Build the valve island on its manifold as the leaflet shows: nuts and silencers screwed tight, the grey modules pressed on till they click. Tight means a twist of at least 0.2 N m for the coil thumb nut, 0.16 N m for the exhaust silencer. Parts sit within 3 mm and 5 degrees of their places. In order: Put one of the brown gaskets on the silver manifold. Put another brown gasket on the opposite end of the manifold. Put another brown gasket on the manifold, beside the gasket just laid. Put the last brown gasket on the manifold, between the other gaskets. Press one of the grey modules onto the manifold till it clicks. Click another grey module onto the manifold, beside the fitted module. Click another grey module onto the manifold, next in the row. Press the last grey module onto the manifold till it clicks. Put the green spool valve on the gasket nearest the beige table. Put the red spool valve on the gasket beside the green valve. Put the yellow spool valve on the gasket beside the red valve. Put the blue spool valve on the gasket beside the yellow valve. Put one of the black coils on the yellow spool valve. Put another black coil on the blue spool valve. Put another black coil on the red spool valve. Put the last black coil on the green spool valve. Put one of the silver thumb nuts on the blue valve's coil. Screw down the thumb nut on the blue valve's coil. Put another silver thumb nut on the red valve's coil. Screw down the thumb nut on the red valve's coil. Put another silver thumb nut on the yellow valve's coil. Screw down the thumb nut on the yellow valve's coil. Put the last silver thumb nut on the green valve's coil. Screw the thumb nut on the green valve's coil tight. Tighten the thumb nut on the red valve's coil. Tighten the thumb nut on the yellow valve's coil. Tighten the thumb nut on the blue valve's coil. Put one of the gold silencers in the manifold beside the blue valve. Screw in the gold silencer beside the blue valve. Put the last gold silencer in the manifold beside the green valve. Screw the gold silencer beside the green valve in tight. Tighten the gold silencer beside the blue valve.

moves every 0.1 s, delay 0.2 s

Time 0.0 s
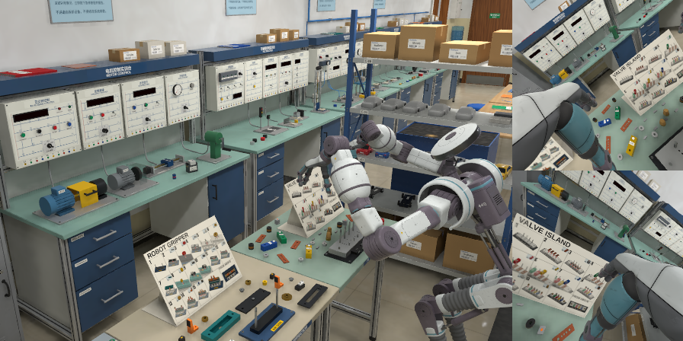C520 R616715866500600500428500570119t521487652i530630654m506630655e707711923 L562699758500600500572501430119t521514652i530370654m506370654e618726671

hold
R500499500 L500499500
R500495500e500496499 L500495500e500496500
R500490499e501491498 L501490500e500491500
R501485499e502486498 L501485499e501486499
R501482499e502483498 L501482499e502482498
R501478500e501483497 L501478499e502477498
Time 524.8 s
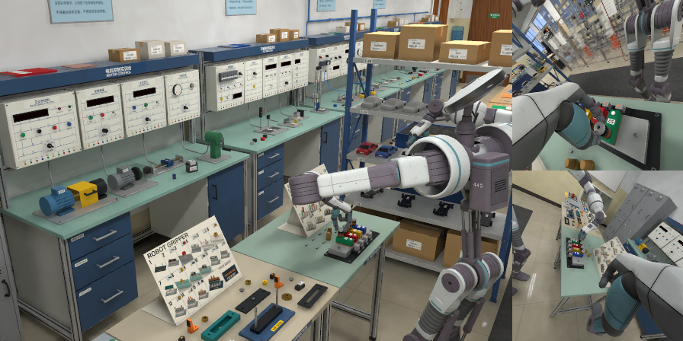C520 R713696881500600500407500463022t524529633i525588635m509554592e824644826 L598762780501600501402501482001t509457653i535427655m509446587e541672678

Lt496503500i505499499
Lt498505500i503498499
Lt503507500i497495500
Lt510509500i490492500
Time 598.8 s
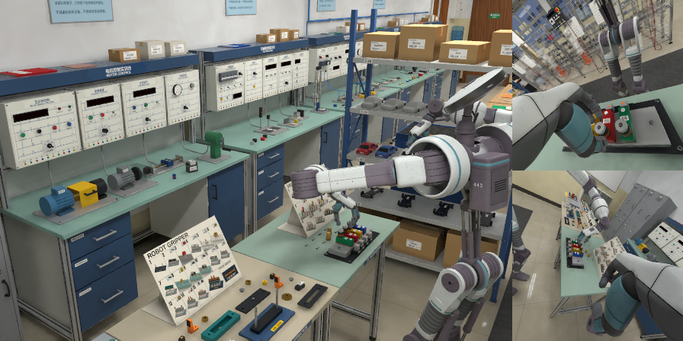C520 R713696881500600500407500463022t524529633i525588635m509554592e824644826 L604760791499600499401499514039t521472653i534412655m509413655e544675697

L500500500500490499500
L500500500500493500500
hold
hold
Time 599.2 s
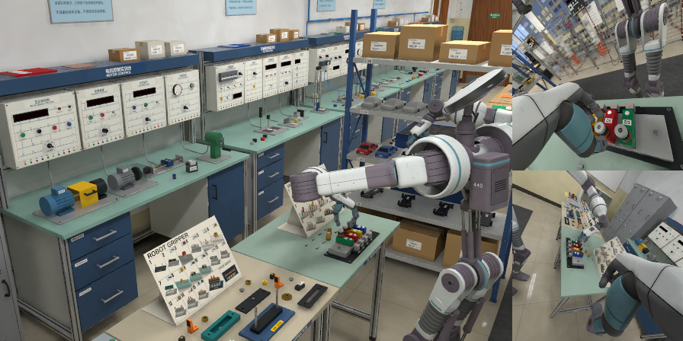C520 R713695881500600500407500463022t524529633i525588635m509554592e824644826 L604760790500600500400500498039t521472653i534412655m509413655e543675693

hold
L501501500e500497500
L503502501501499499500e500498501
L503503501
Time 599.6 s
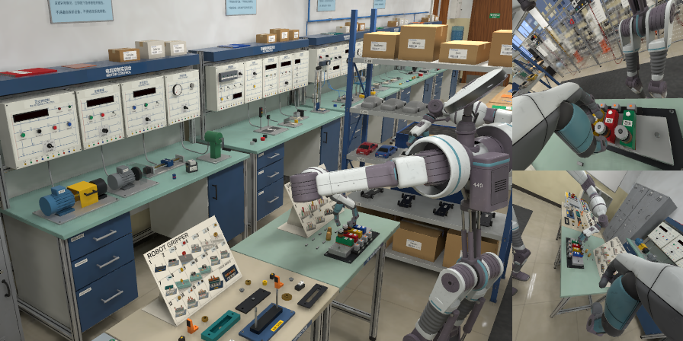C520 R713696881500600500407500463022t524529633i525588635m509554592e824644826 L604760790500600500400499495039t521472653i534412655m509413655e543675692

L501504500
L500502500
L499501500
Lt500499500i500503500m500502500
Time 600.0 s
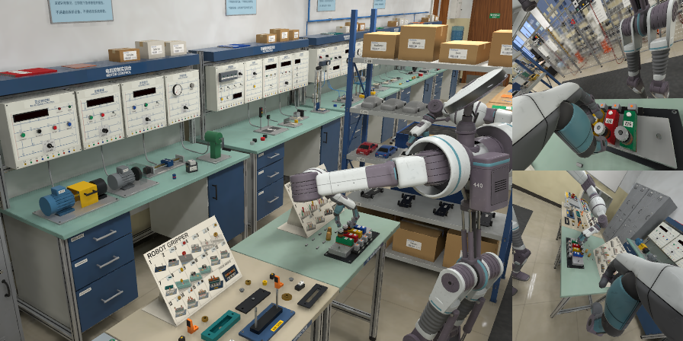C520 R713695881500600500407500463022t524529633i525588635m509554592e824644826 L604761791500600501400500494039t521472653i534412655m509413655e543675692

Lt500495500i500506500m500505500
Li500506500m500505500
Li500506500m500505500
Lt500497501i500506500m500505500
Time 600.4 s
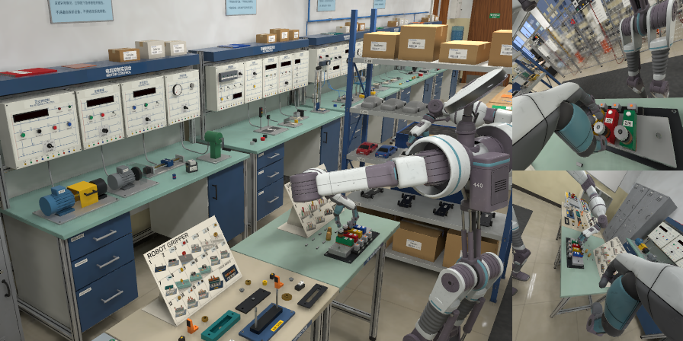C520 R713696881500600500407500463022t524529633i525588635m509554592e824644826 L604761791500600501400500494033t521469653i534416655m509416655e543675692

Lt500497501i500506500m500505500
Lt500496500i500507500m500505500
Lt500494500i500502500m500506500
Lt500494499i499501499m500506500
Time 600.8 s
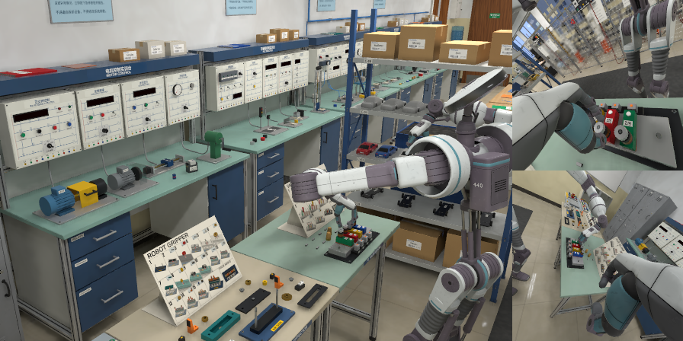C520 R713696881500600500407500463022t524529633i525588635m509554592e824644826 L604761791500600501400500494022t521465654i534423655m509422655e543675692

Li499506499m500502499
Lt501489496i498510497m499505497
Lt502483494i498513496m499508495
Lt502482494
Lt502480494i498513496m500509496
Lt502478493i497514495
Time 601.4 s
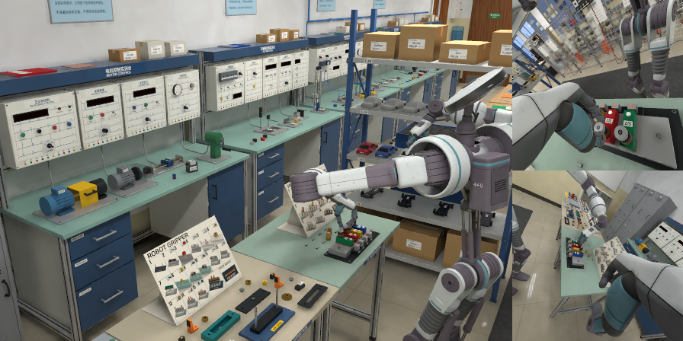C520 R713696881500600500407500463022t524529633i525588635m509554592e824644826 L605762790500600501400500494015t521461653i534425655m509426654e543675692

Lt503477492i497515495m499510496
Lt502479494i497514496m499508497
L500500500500501500500t502483495i498512496m499507497
L500500500500506500500t502484495m500506497
L500500500500511500500
L500500501500513500500t501483495
L500500500500514501500t501480494i497513495m500507497
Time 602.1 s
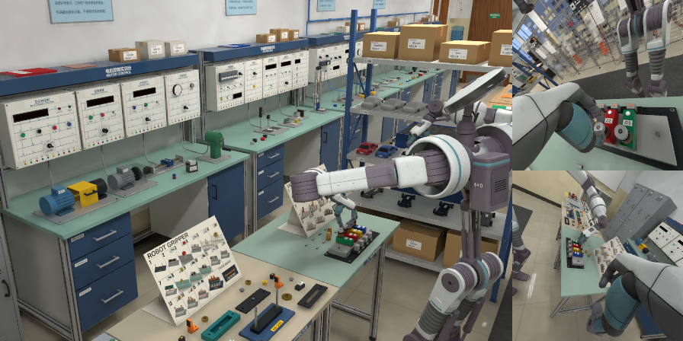C520 R713695881500600500407500463022t524529633i525588635m509554592e824644826 L605762791501600501400501500015t522461653i534425655m508426654e543675693

L500500500500514501500t500478493i497515495m500508497
L500500500499514500500t499476492i497516495
L500500500499511500500
L500500500500507501500t498477492i497517494
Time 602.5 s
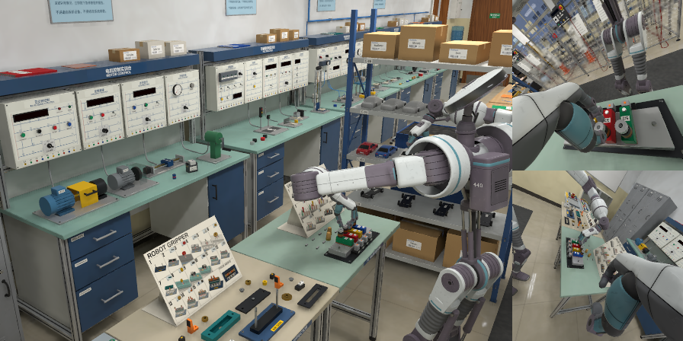C520 R713695881500600500407500463022t524529633i525588635m509554592e824644826 L605762791501600501402501521015t524461653i534424656m509427653e545677700

L500500500500505501500
L500500500500505500500e501496507
L500500500500505500500t496477492i497516494
L500500500500505500500
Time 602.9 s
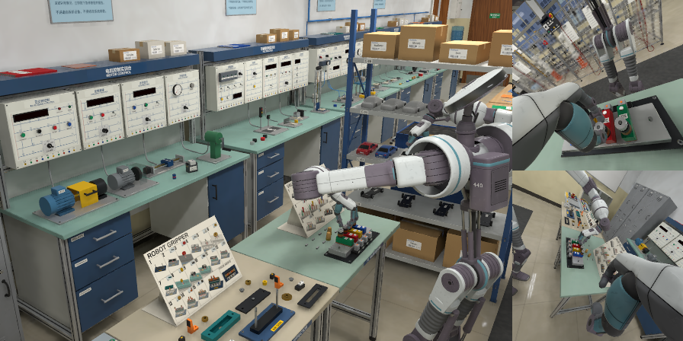C520 R713696881500600500407500463022t524529633i525588635m509554592e824644826 L605762791500600500404500528014t525461653i535425655m509428653e545677702

L500500500500505500500
L500500500500505500500
L500500500500505500500
L500500500500505500500t494477492
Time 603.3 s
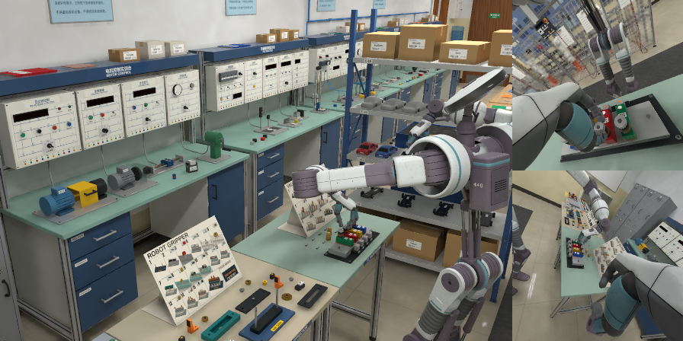C520 R713696881500600500407500463022t524529633i525588635m509554592e824644826 L605762791501600501406500535014t525461653i535425655m509428654e546676704

L500500500500506500500
L500500500500506501500
L500500499500505501500t501478492m500506497
L500500499500505500500
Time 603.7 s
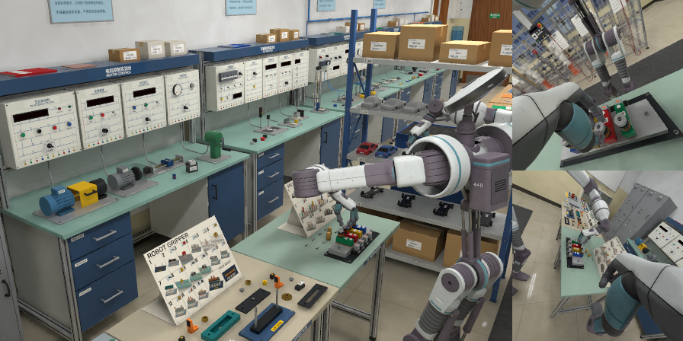C520 R713696881500600500407500463022t524529633i525588635m509554592e824643826 L605762791501600501409500541013t519460652i535425655m509428653e546676706

L500500499500505500500
L499499499500505500500
L499499499500505500500
L500499499500505500500
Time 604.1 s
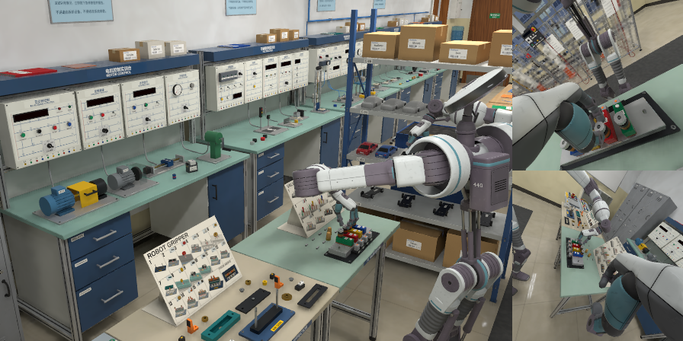C520 R713696881500600500407500463022t524529633i525588635m509554592e824643826 L605762791500600501412500547013t520460652i535424655m509429653e547676707

L500499499500506501500
L500499499500506501500
L499499499500506500500t501478493i496518494m500504498
L500500500500499500500
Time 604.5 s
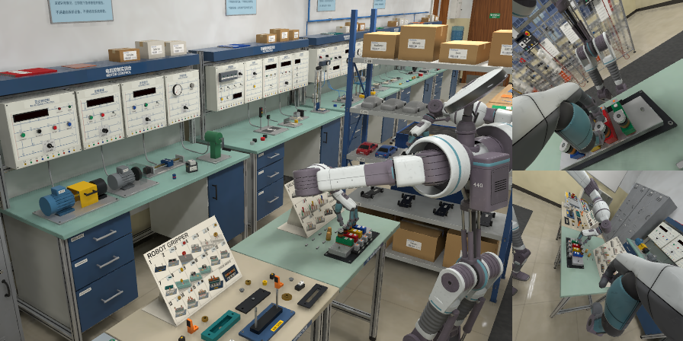C520 R713696881500600500407500463022t524529633i525588635m509554592e824644826 L605762791500600501415500553013t520460652i535424655m508429653e547676709

hold
L500500499
hold
hold
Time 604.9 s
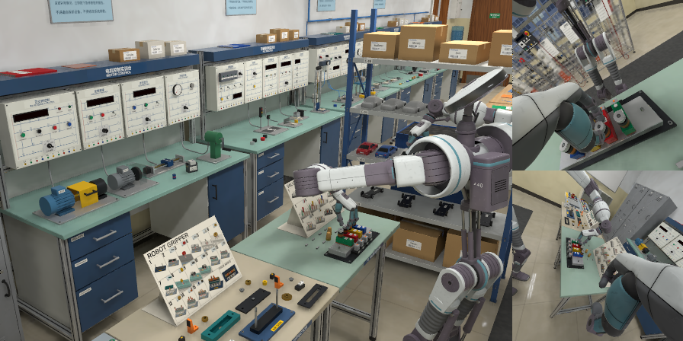C520 R713696881500600500407500463022t524529633i525588635m509554592e824643826 L605762791500600501415500552013t521460653i535424656m508429653e547677709

Lt500486496i497512496m500503499
Lt500497499i499503499m500501500
Lt500501500i500499500m500499500
hold
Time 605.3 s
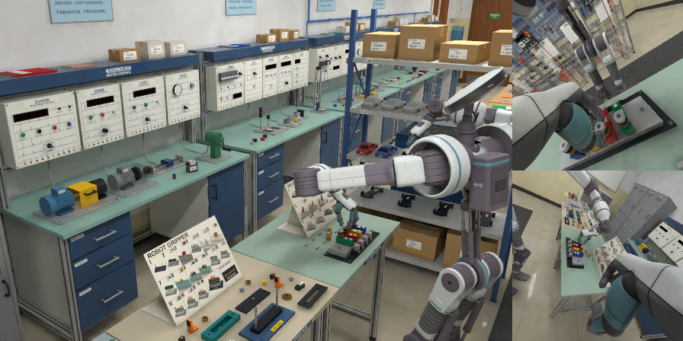C520 R713696881500600500407500463022t524529633i525588635m509554592e824644826 L605762791500600500415500552014t521460653i535424656m508429653e547677709

Li500499500m500498500
Lt500501500
Lt500503500i500497500m500496500
Lt500508500i499491499m501489501
Lt500510500i499490499m501484501
Lt500506500i499494499m501489501
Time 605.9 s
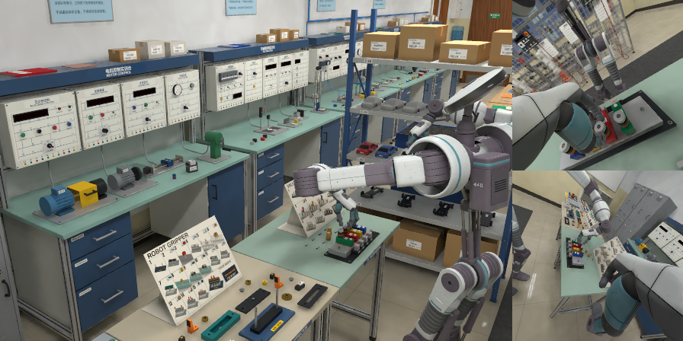C520 R713696881500600500407500463022t524529633i525588635m509554592e824644826 L605762791500600501415500552020t521463653i535421656m508426653e547677710

Lt500502500i499499499m500496500
Lt500499500i500501500m500501500
L500497500t501500500i500499500m500501500
L500489501500499500500i500499500
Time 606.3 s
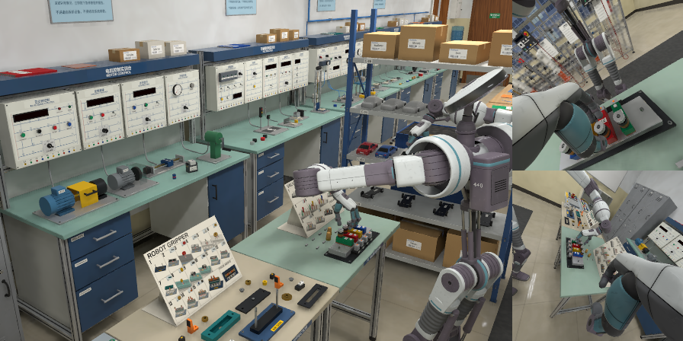C520 R713696881500600500407500463022t524529633i525588635m509554592e824643826 L605762791500600501415500553039t521471653i534413654m509412654e547677709

L501483503500496500500t500501500m500499500
L504486507500490500500
L507494509500484500500e498497495
L508499510500481500500e498499495
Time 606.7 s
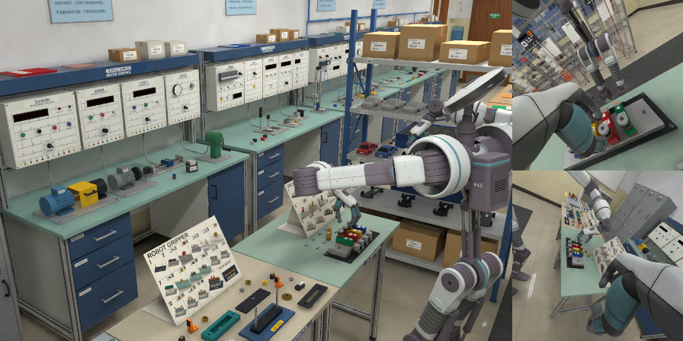C520 R713695881500600500407500463022t524529633i525588635m509554592e824643826 L605756792500600501412500547039t521472653i534412654m509412654e547675708

L507499511500481500500e498500494
L508500511500481499500e499502493
L508500511500482499500
L507499510501483500500
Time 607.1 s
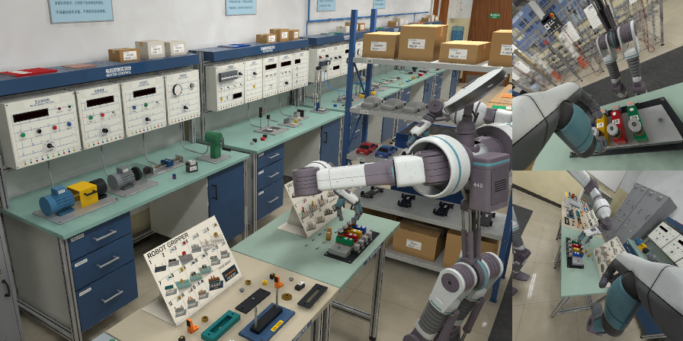C520 R713696881500600500407500463022t524529633i525588635m509554592e824644826 L608756796499600500403499525039t521472653i534412654m509412654e546675707

L506500509501485500500
L505500507501487500500
L504500505500491499500
L502500503500495499500
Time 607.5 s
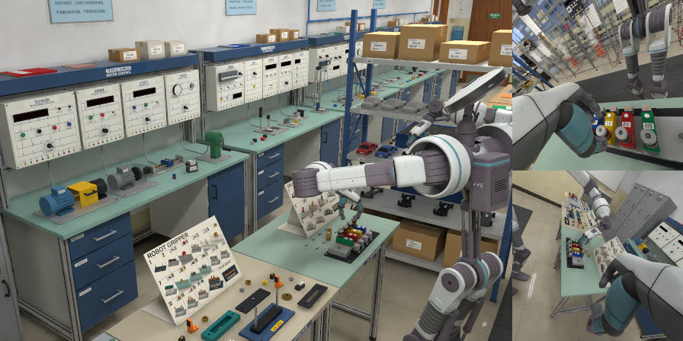C520 R713696881500600500407500463022t524529633i525588635m509554592e824643826 L611756801499600500400499499039t521472653i534412654m509412654e546675704

hold
hold
L500505500501500500500
L500509500
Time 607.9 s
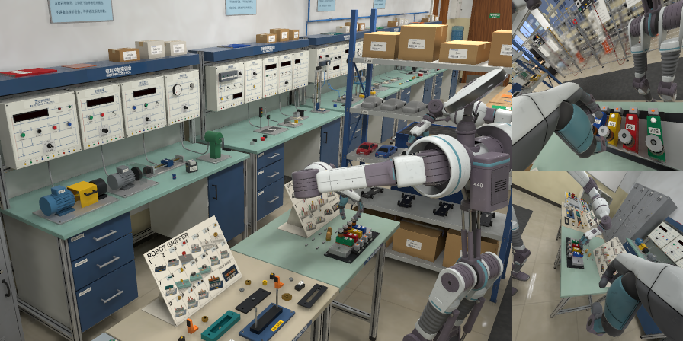C520 R713696881500600500407500463022t524529633i525588635m509554592e824643826 L612756801500600499400500495039t521472653i534412654m509412654e546676704

L500511499
L499510500e500501501
L500509500
L500506500
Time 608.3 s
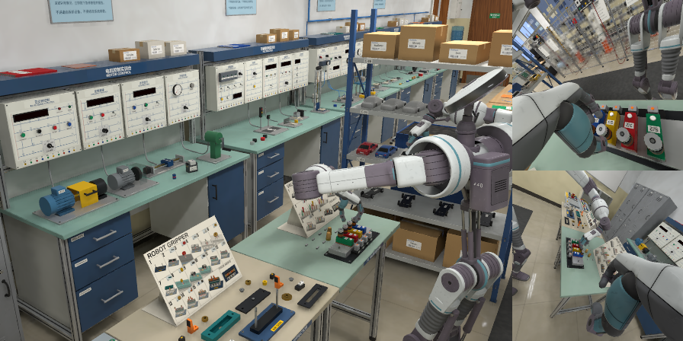C520 R713696881500600500407500463022t524529633i525588635m509554592e824643826 L612759801500600500400500495039t521472653i534412654m509412654e546677704

L500503500
L500501500
hold
Lt500499500i500501500m500501500
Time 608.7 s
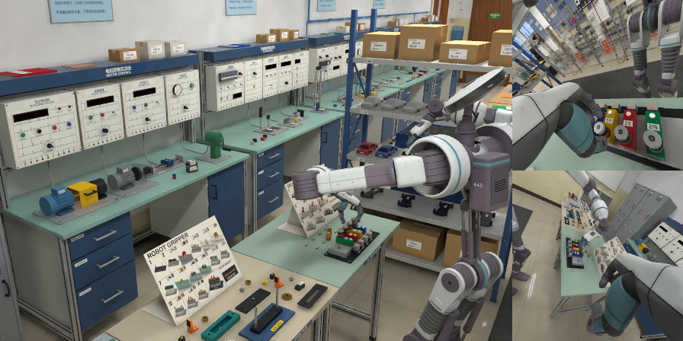C520 R713695881500600500407500463022t524529633i525588635m509554592e824644826 L612762801500600500400500495039t521472653i534412654m509412654e546678704

Lt500496500i500504500m500505500
hold
Lt500496500i500504500m500505500
Lt500497500i500504500m500505500
Lt500497500i500504500m500505500
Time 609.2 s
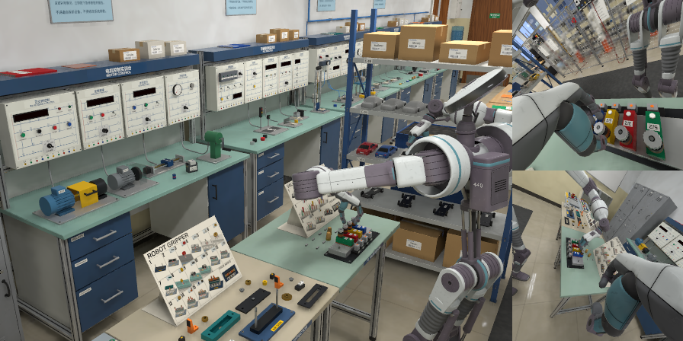C520 R713696881500600500407500463022t524529633i525588635m509554592e824644826 L612762801500600500400500495032t521468653i534415654m509416654e546678704

Lt500497500i500504500m500505500
Lt500497500i500504500m500505500
Lt500497500i500504500m500505500
Lt500497500i500504500m500505500
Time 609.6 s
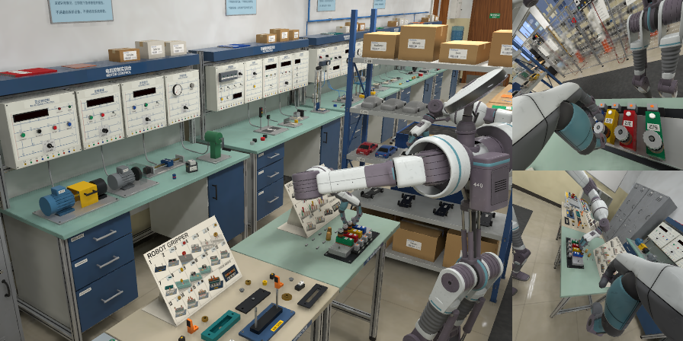C520 R713696881500600500407500463022t524529633i525588635m509554592e824644826 L612762801500600500400500495023t522465653i534420654m509423654e546678704

Lt500501500i500505500m500500499
Lt500496499i500502499m500502499
Lt501486496i499505498m500506497
Lt501482495i498506497m499508497
hold
L500500500500501500500i499507498
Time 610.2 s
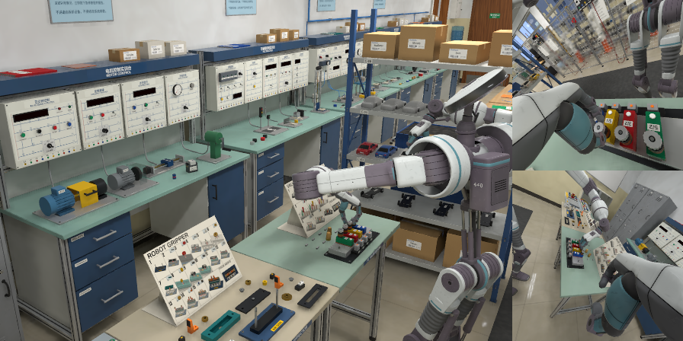C520 R713696881500600500407500463022t524529633i525588635m509554592e824644826 L612762801500600500400500495017t522462653i534424654m509426654e546678704

L500499500500505501500t502485496i499508498
L501499500500510501500
L501500500500513500500m500507497
L501500500500514500500
L500500499500514500500t500483495i499509497m500507497
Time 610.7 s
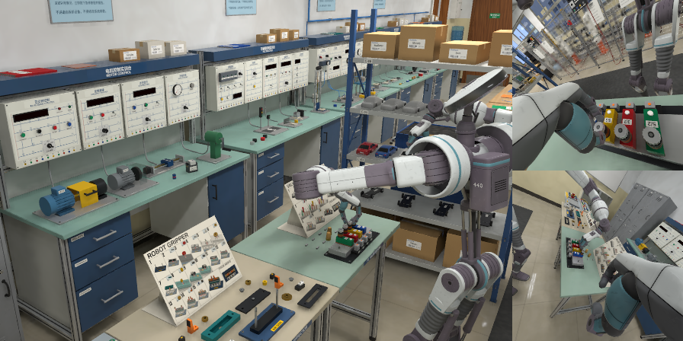C520 R713696881500600500407500463022t524529633i525588635m509554592e824644826 L612762801499600501400499502015t522461653i534424654m508427654e547678706

L500500499500514500500t500480494i498510497m500507497
L500500499499514500500t499478492i498512496m500508496e504497516
L500500499499514501500t498478493m500508497
L500500499500511501500
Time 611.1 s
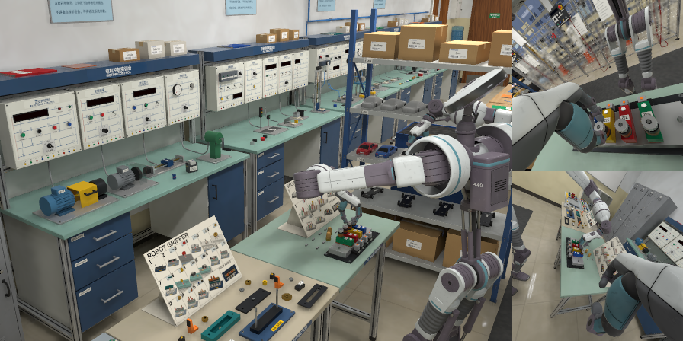C520 R713696881500600500407500463022t524529633i525588635m509554592e824644826 L612762802500600501402500522015t524461653i534424654m508428653e548679711

L500499499500507500500
L500500498500505500500
L500500498499505500500
L500500498499505500500
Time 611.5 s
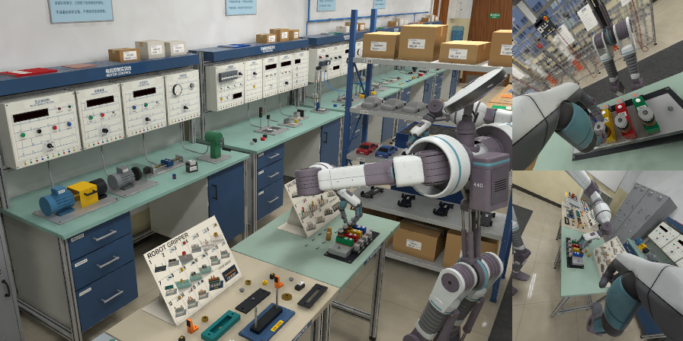C520 R713696882500600500407500463022t524529633i525588635m509554592e824644826 L612762802500600501407500536014t525461653i534423654m508429654e550678716

L500500499500505500500t496479493
L500500498500505501500
L500500498500505501500
L500500498500505500500
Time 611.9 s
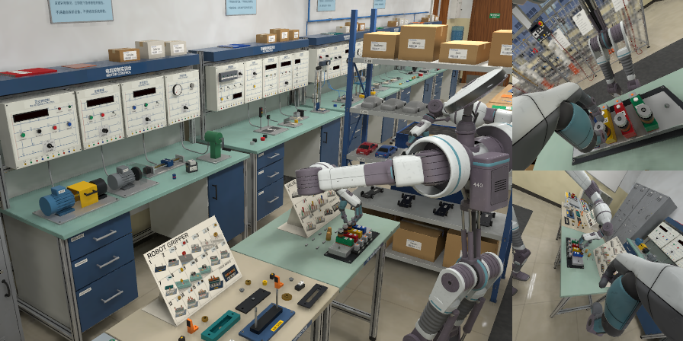C520 R713696882500600500407500463022t524529633i525588635m509554592e824644826 L612762802500600501409500542014t525461653i534423654m508429654e550678717

L500500498500505500500
L500500498500506500500t495478492m500506497
L500500498499506500500
L500500499499509500500
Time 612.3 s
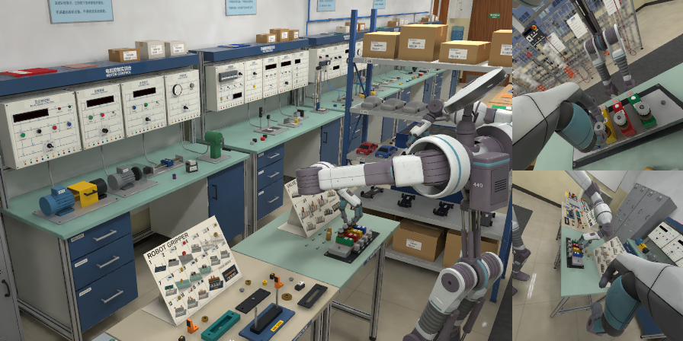C520 R713696882500600500407500463022t524529633i525588635m509554592e824644826 L612762802500600501413500548014t525461653i534423654m508429654e551678719

L500500499500512501500
L500500498500514501500e504495513
L500500498500514500500t494479492
L500500499500510500500
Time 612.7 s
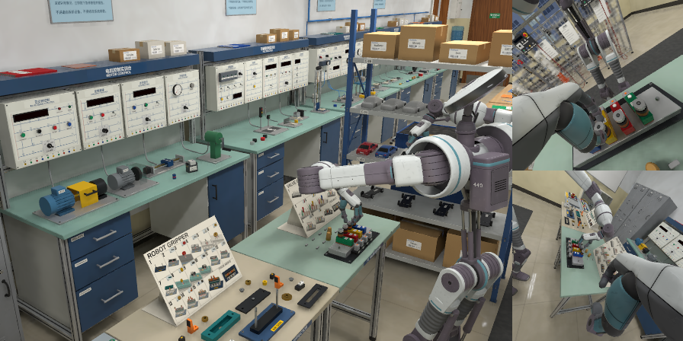C520 R713696881500600500407500463022t524529633i525588635m509554592e824644826 L612762802500600501418500558014t525461653i534423654m508429653e552679722

L500500499
hold
hold
hold
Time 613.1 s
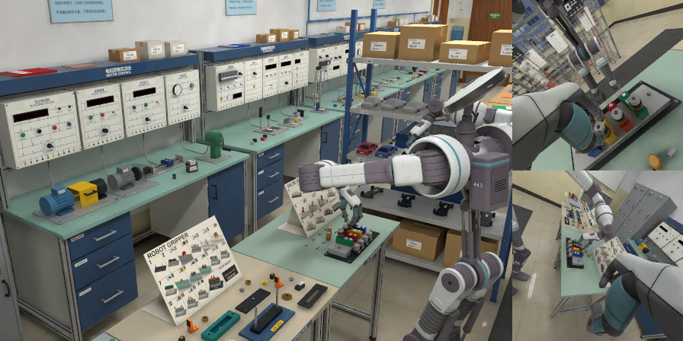C520 R713696881500600500407500463022t524529633i525588635m509554592e824644826 L612762801500600501427500568014t519460652i534424654m508429653e553678725

hold
Lt502480494
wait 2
L499500499500505500500t503479494
L499500498500511500500
L499500498500514501500
L500500498500514501500
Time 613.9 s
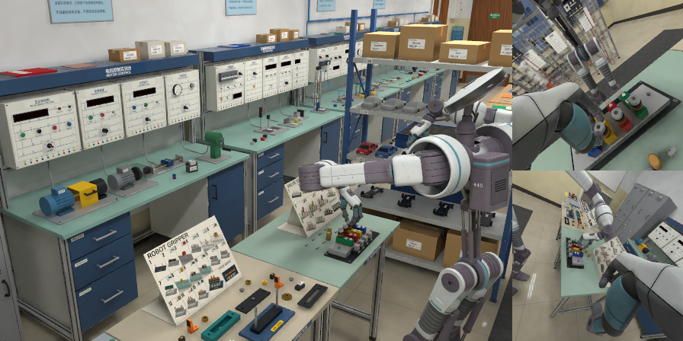C520 R713696881500600500407500463022t524529633i525588635m509554592e824644826 L612762801500600501430500571013t518460652i534424654m508429653e554678727

L499500498499514500500
L499500498499513500500t502479493i498513496m501504498e505495511
L499500498500509501500
Lt504477492i498515495m500505498
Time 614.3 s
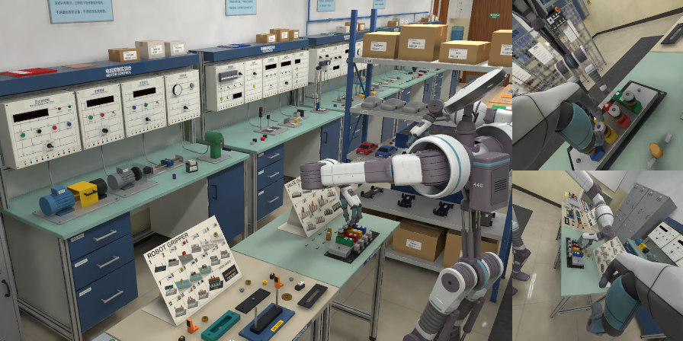C520 R714696882500600500407500463022t524529633i525588635m509554592e824644826 L613762802501600500445500584013t520461653i534423654m508431653e556677732

hold
Li497516495m500504499
hold
Lt506478493
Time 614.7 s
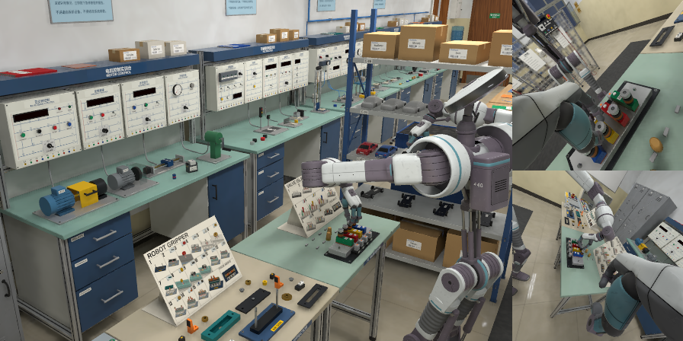C520 R714696882500600500407500463022t524529633i525588635m509554592e824644826 L613762802500600501450499587011t518459652i535424654m508432653e557676732

L500500499500500500500
hold
L499500499t507477493
hold
L500500500
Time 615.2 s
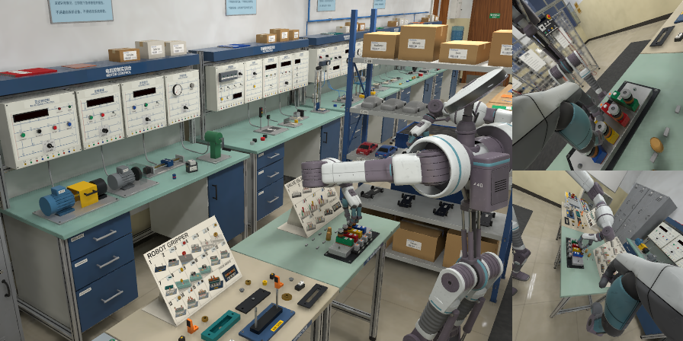C520 R713696881500600500407500463022t524529633i525588635m509554592e824643826 L613762802500600501450500587011t518460652i534424655m509432653e557676733

Lt507477492i497517494m500503499
hold
hold
L500500500
hold
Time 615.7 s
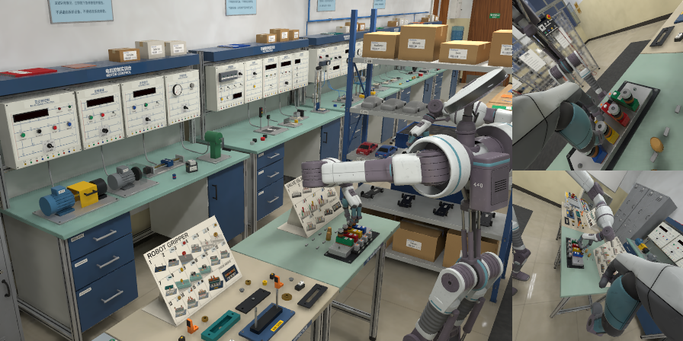C520 R713696881500600500407500463022t524529633i525588635m509554592e824643826 L613762802500600500450500587011t519459652i535423655m509432653e557676733

hold
Lt508477493i496518494
hold
Lt504487497i498510497m500501500
Lt500499500i500501500m500501500
Lt500500499i501500500m500499500
Lt500500499i500499500
Lt500500499m500498499
Lt500501500i500499500m500498500
Lt500504500i500496499m500495500
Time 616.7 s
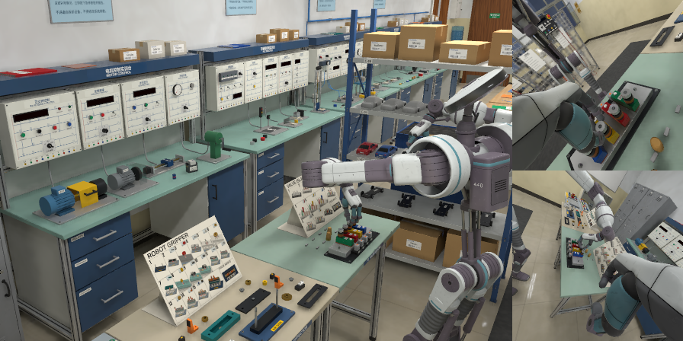C520 R713696881500600500407500463022t524529633i525588635m509554592e824644826 L613762802500600501450499587015t519462653i535421655m509431653e557676733

Lt501508501i499492499m500486501
Lt502510500i499491499m500480500
Lt502506501i499496500m500487501
Lt501502500m500496501
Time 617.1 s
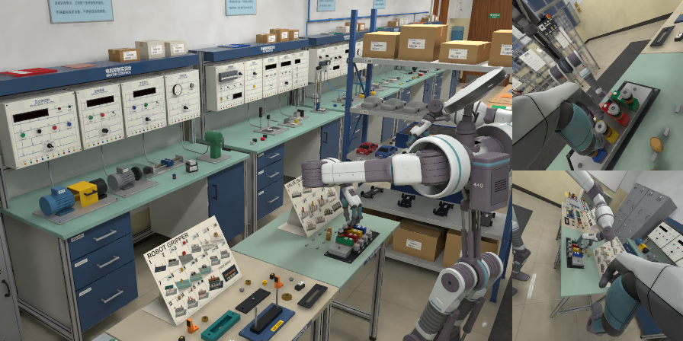C520 R713695881500600500407500463022t524529633i525588635m509554592e824643826 L613762802500600501450499586033t520469653i534414654m509417654e557676733

hold
L499498499500498500500t501500500i500499500m500501500
L497495498500493500500i500499500m500499500
L496493498500488500500t500501500m500499500
L497496498500484500500
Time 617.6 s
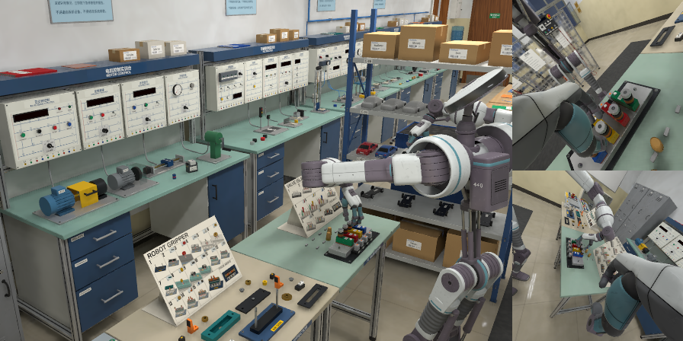C520 R713696881500600500407500463022t524529633i525588635m509554592e824644826 L613761802500600501449499586038t521471653i533413655m509413655e557676733

L498499499500482500500
L499500500500481500500e493501485
L499500500500481500500
L499500500500481499500
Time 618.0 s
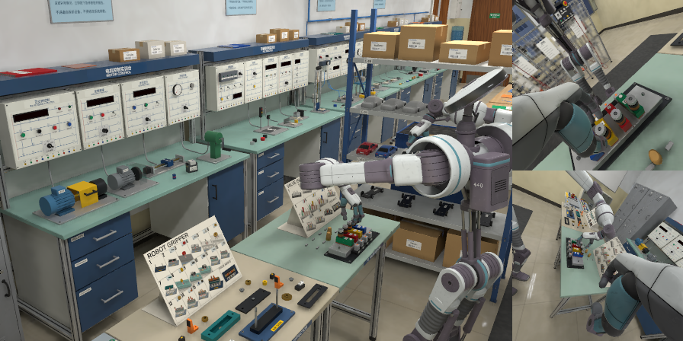C520 R713696881500600500407500463022t524529633i525588635m509554592e824644826 L612760801499600500432499573039t521472653i533412655m509412655e554677727

L499500499500481499500
L499500499500481499500e493500482
L499500500500481500500
L499500500501481500500
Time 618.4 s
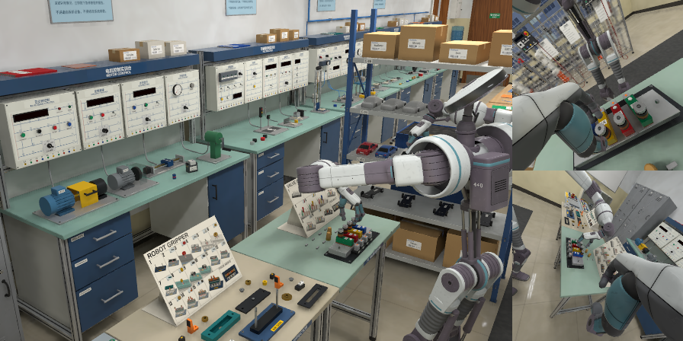C520 R713696881500600500407500463022t524529633i525588635m509554592e824644826 L612760801499600500415500552040t521472653i533412655m509412655e551677720

L500500500501481499500
L499500499500481499500
L499500499500482500500e494497482
L499500499501483500500
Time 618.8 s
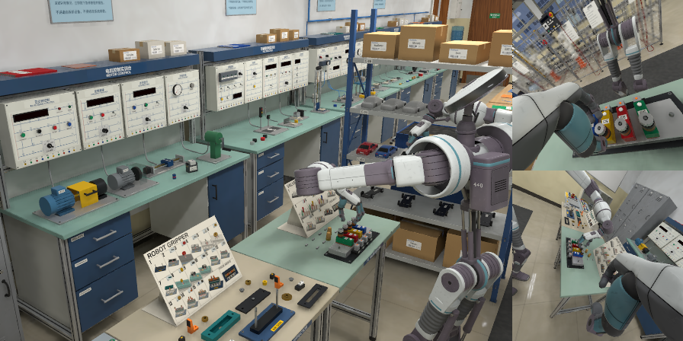C520 R713696881500600500407500463022t524529633i525588635m509554592e824643826 L611760801499600500404499526040t521472653i533412655m509412655e549677713

L499499500501485500500
L500501499500488499500
L500500500500492499500
hold
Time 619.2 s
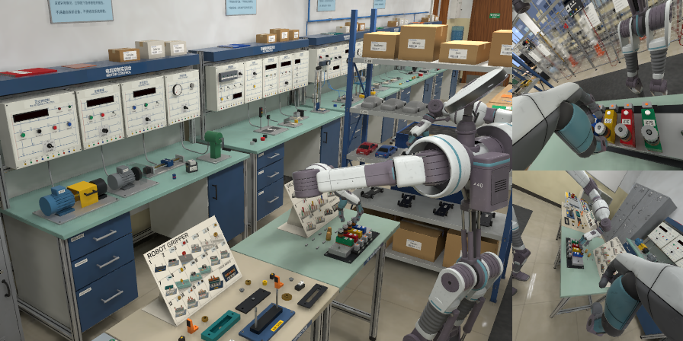C520 R713696881500600500407500463022t524529633i525588635m509554592e824643826 L611759801499600499400499500040t521472653i533412655m509412655e546677705

hold
hold
L501502501501500500500
L503503502
